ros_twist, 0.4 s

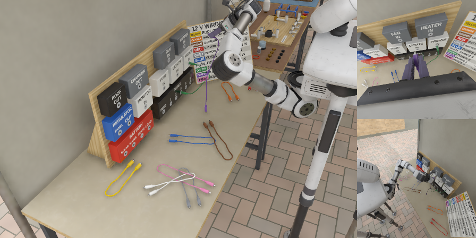R 697 -170 435, 77 5 -63, 7 -100 0, 12. Base. Camera 145 1166 1051, 39 -69 -61, -88 -46 -4

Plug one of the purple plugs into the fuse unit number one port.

twist: {linear: {x: 0.001, y: 0.000, z: 0.002}, angular: {x: 0.00, y: -0.01, z: 0.00}}
gripper: {position: 0.000}
cmd_vel: {linear: {x: 0.000, y: 0.000}, angular: {z: 0.000}}
